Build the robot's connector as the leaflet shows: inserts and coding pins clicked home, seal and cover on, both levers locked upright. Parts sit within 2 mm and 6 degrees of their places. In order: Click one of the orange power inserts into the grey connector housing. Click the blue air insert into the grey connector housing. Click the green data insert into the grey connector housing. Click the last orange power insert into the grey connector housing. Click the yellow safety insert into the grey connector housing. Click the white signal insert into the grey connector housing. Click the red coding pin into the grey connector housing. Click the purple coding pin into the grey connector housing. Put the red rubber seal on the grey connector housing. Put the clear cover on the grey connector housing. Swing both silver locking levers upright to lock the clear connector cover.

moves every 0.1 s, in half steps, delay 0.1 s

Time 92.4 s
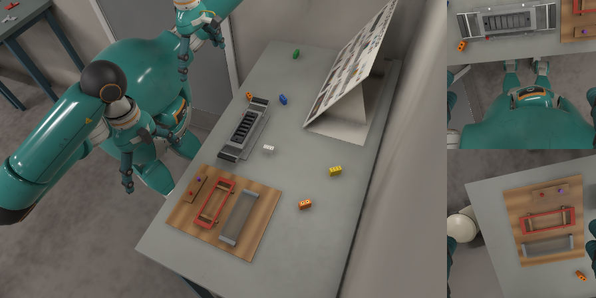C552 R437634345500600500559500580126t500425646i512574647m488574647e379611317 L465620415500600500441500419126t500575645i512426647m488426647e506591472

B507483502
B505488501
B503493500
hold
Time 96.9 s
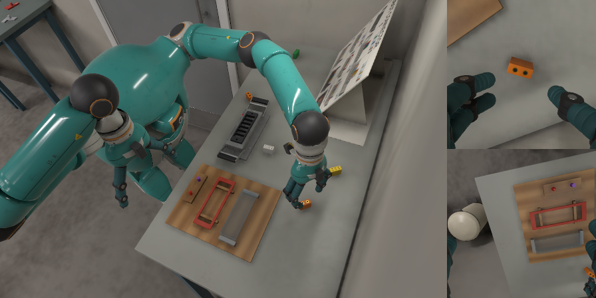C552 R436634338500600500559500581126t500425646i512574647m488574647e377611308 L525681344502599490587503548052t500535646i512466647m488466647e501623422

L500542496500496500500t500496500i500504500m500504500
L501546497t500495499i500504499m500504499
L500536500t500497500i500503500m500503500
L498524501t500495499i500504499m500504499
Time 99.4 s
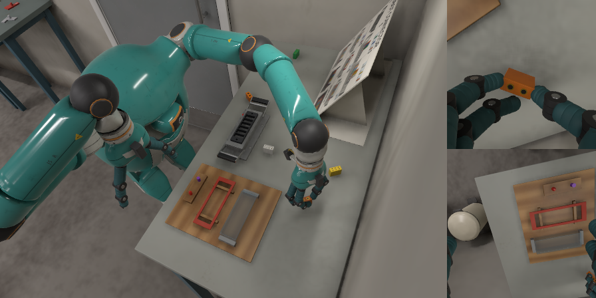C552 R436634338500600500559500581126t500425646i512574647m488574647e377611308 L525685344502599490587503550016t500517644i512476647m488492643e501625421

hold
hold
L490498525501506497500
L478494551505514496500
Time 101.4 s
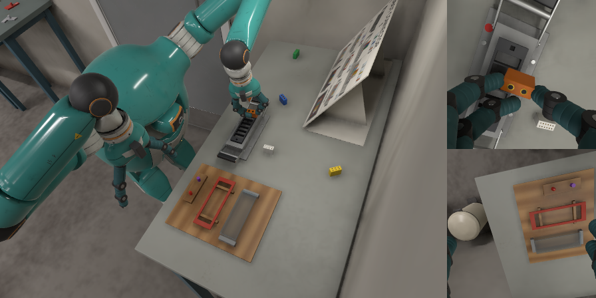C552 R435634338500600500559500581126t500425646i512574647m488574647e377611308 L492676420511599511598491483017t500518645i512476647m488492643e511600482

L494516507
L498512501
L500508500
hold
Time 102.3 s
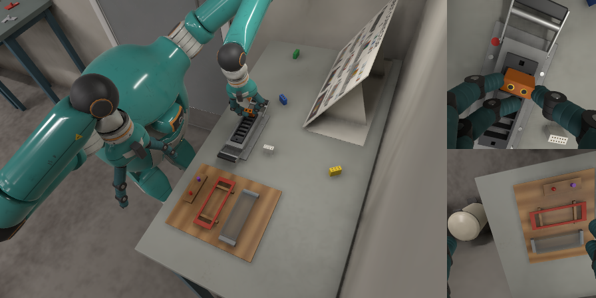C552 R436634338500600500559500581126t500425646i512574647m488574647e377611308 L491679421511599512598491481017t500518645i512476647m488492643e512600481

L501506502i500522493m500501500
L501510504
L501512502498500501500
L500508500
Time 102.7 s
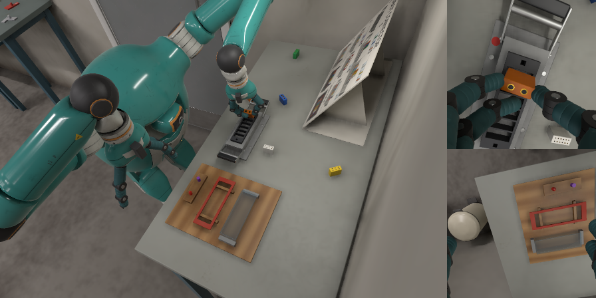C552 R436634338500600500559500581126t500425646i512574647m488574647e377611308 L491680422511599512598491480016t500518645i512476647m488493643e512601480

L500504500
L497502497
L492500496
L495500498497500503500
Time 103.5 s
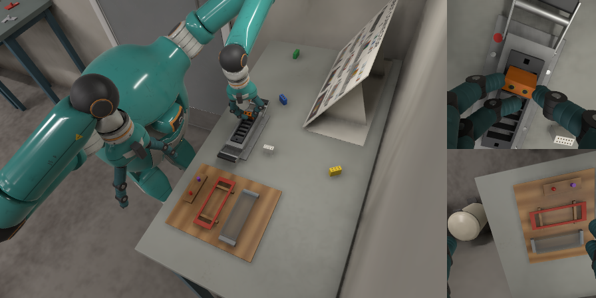C552 R436634338500600500559500581126t500425646i512574647m488574647e377611308 L490682421507600507598495481016t500519645i512477647m488493643e513603484

L509512507481500524500
L507514506487500516500
L501514504
L500512500
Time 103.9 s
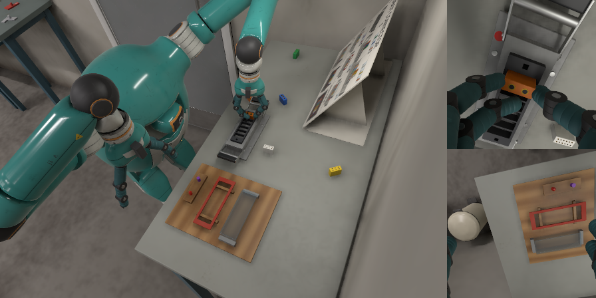C552 R436634338500600500559500581126t500425646i512574647m488574647e377611308 L492684423491599494598507481016t500519645i512477647m488493643e514610497

L499514498
hold
L497510499
L497502499
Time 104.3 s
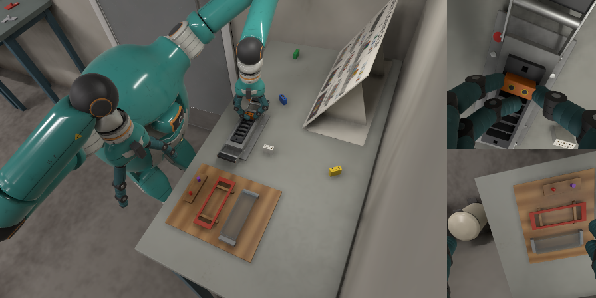C552 R435634338500600500559500581126t500425646i512574647m488574647e377611308 L492685423492599494598507481016t500518645i512477647m488493643e515610497

L497496499
L497496497
hold
hold
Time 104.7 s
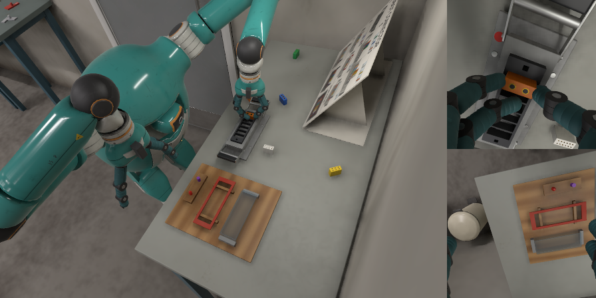C552 R436634338500600500559500581126t500425646i512574647m488574647e377611308 L492684423491599495598507481017t500519645i512477647m488493643e515610497

hold
Lt500493498i500511497
Lt500499500i500500501
Lt500501500i500498500m500498500
L499498498t500503499i500497499m500497500
Lt500503499i500496499m500495500
Lt500508500i500493500m500486502
Lt500510500i500492500m500481503
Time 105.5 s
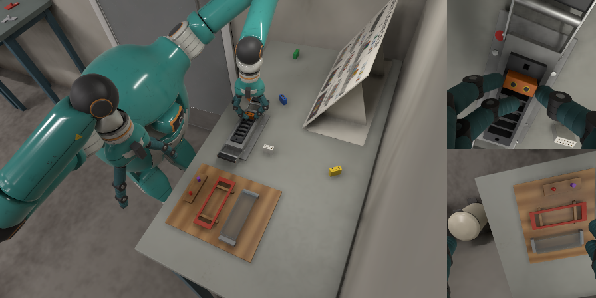C552 R435634338500600500559500581126t500425646i512574647m488574647e377611308 L492684422491599495598507481024t500523645i512474647m488490643e514610496

Li500496500m500483503
Lt500504500m500488502
hold
L500486500i500501500e493490505
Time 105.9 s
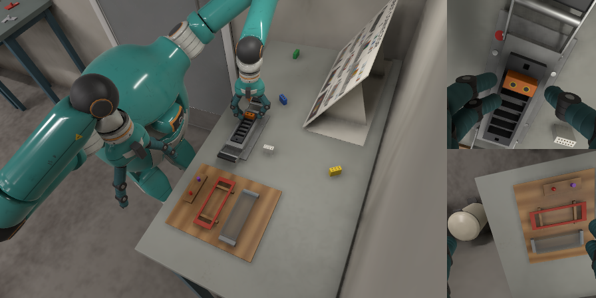C552 R436634338500600500559500581126t500425646i512574647m488574647e377611308 L492684422491599495598507481045t500532645i512468647m488472646e514610496

L501460502500502500500e487484511
L510446509500508500500t500503500i500498499m500496500e487490524
L524452519498516501500e489500534
L542470532498524501500i500497500e491512544
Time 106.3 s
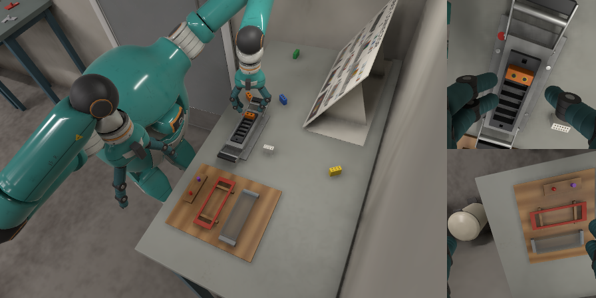C552 R435634338500600500559500581126t500425646i512574647m488574647e378612308 L493675424491599494597507477047t500533645i512468646m488469646e512608499

L556488543497534499500e491522550
L563498549497540499500
L566500552497542497500
L566500552497542497500
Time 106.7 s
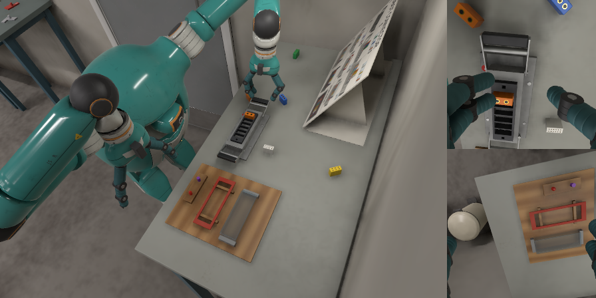C552 R436634338500600500559500581126t500425646i512574647m488574647e377611308 L505673433490599494588506453051t500534645i512466647m488467646e510612510

L568500552497540497500
L560506546499536498500
L546514538499530498500
L530524523499520498500
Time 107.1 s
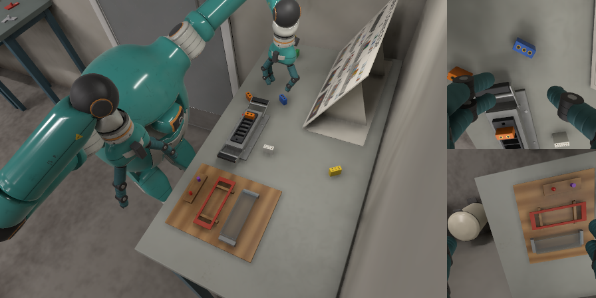C552 R436634338500600500559500581126t500425646i512574647m488574647e377611308 L520674445490599495569504428051t500534645i512466647m488467646e507618520

L512534510499510498500
L503532501
L499524498
L499512498
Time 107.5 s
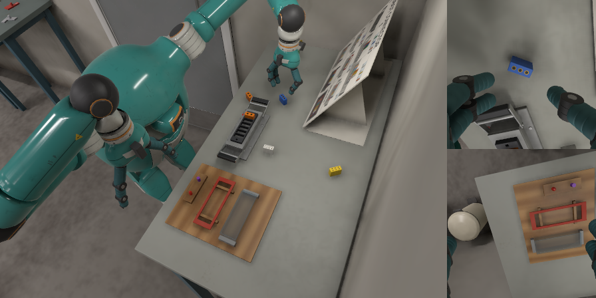C552 R436634338500600500559500581126t500425646i512574647m488574647e377611308 L522680446490599495566503425051t500534645i512466647m488467646e507620521

L500504500
hold
hold
L496520500500506500500
L491540499500510500500t500497501i500504500m500503501
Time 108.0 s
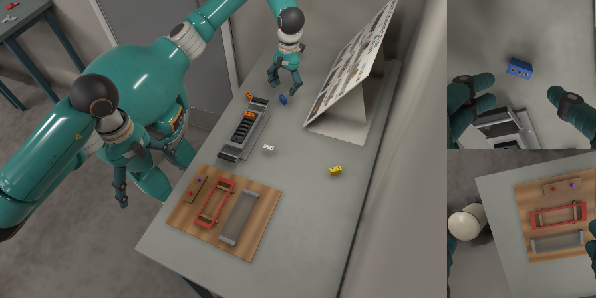C552 R436634338500600500559500581126t500425646i512574647m488574647e377611308 L522681446491599495566503425051t500534645i512466647m488467646e507620521

L493546498500508500500t500496500m500503500
L497538499t500498500i500503500
L498524501t500495499i500505499m500504499
L500514500t500499500i500501500m500501500
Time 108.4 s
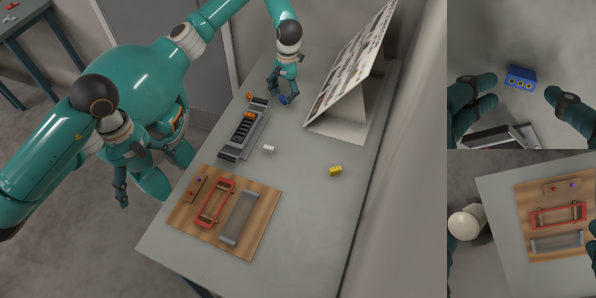C552 R436634338500600500559500581126t500425646i512574647m488574647e377611308 L520690446490599496562503422045t500531645i512469647m488469646e508621520

hold
hold
Lt500497500i500504500m500504500
Lt500489500i500512500m500512500
Lt500489500i500512500
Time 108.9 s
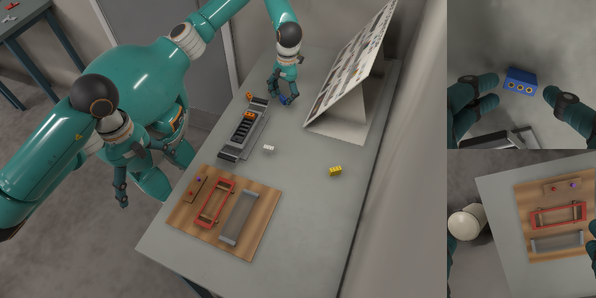C552 R436634338500600500559500581126t500425646i512574647m488574647e377611308 L520691446490599496562503422042t500530645i512470647m488471646e508622520

Lt500489500i500512500m500512500
Lt500498499i500502499m500501499
Lt500492497i500507497m500503498
Lt500486494i500512495m500506497
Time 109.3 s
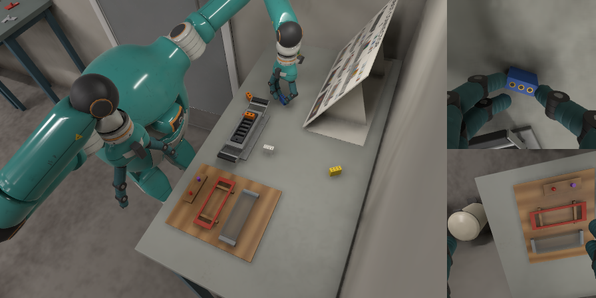C552 R436634338500600500559500581126t500425646i512574647m488574647e377611308 L520691446490599496562503422024t500522646i512478648m488483646e508622520

Lt500485494i500514495m500508497
Lt500485494i500517494m500509497
Li500519494
L500498500t500487495m500503499
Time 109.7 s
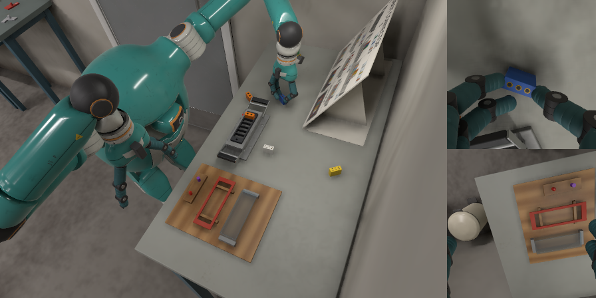C552 R436634338500600500559500581126t500425646i512574647m488574647e377611308 L520691446490599496562503422019t500518644i512476647m488489643e508622520

L500490500
L500480500
L501472502
L501468502
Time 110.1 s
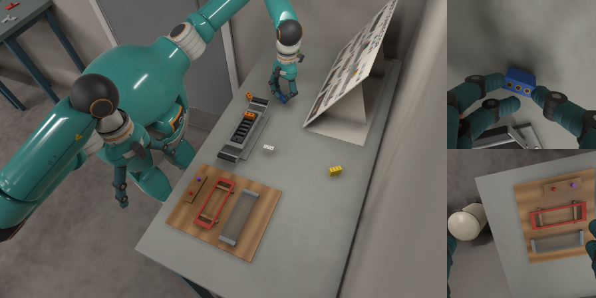C552 R436634338500600500559500581126t500425646i512574647m488574647e377611308 L520689446490599496562503422017t500518644i512476647m488492642e508621520

L500478500
hold
hold
hold
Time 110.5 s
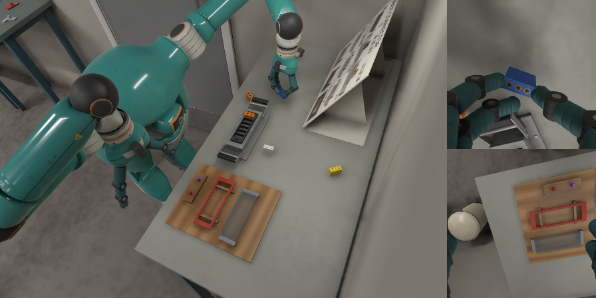C552 R436634338500600500559500581126t500425646i512574647m488574647e377611308 L520685446490599496562503422017t500518644i512476647m488492642e507621521

L487482488504492499500e502486489
L471462472505482496500e506476476
L454460457507472491500e513470461
L442470447509466490500e520466444
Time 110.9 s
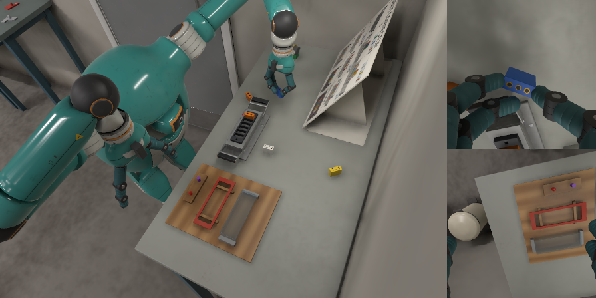C552 R436634338500600500559500581126t500425646i512574647m488574647e377612308 L516679442493600497569503428017t500518644i512476647m488492642e508618518

L435482441511462490500e522460426
L433488440508458488500e517458415
L432490438508458486500e512454406
L433492440506458487500t500488496i500520493e504452401
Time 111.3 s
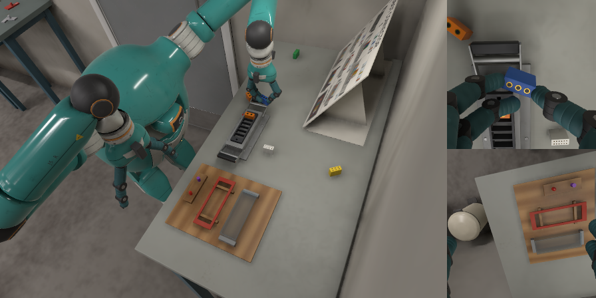C552 R436634338500600500559500581126t500425646i512574647m488574647e377611308 L502675429502600504587500451017t500518644i512476647m488492642e512610503

L437494445504462488500
L447498454504468488500
L465508468502478493500
L480518482501486497500
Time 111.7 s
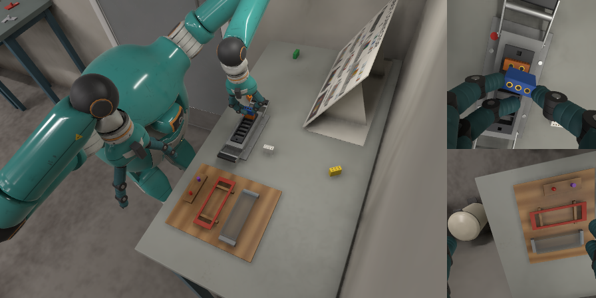C552 R435634338500600500559500581126t500425646i512574647m488574647e377611308 L490675418510599510597493475017t500518644i512476647m488492642e512600482

L492520495
L497516499
L500508500498500501500
hold
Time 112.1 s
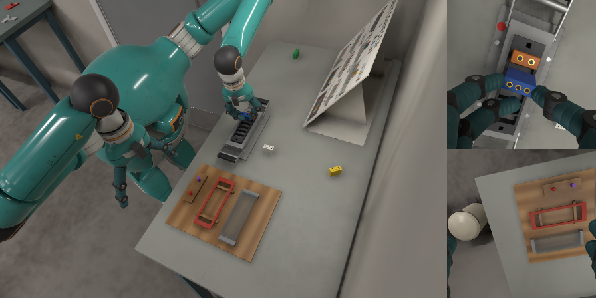C552 R436634338500600500559500581126t500425646i512574647m488574647e377611308 L488678417510599511598492479017t500518644i512476647m488492642e512600476

hold
L501504502501500497500
L501510504500500496500
L501514504
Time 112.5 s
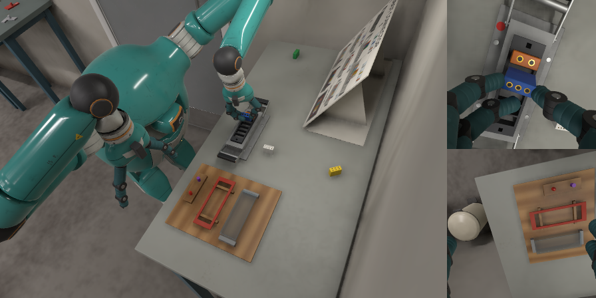C552 R436634338500600500559500581126t500425646i512574647m488574647e377611308 L488679417511599510597491479017t500518644i512476647m488492642e512600476

L501514502
L501508502i500521493
L500504500
L497502497
